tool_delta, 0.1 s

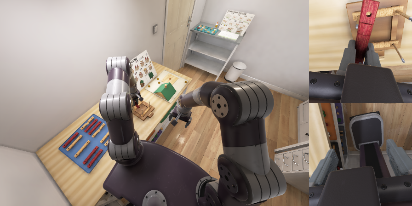R 152 639 306, 0 100 0, 90 0 -44, 94. L -155 730 514, -1 100 -1, 81 1 58, 21. Base. Head 26 55. Camera 889, 0 82 58, 100 0 0

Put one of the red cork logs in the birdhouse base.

R500500500500500500500 L501555496499500481497 B500500500
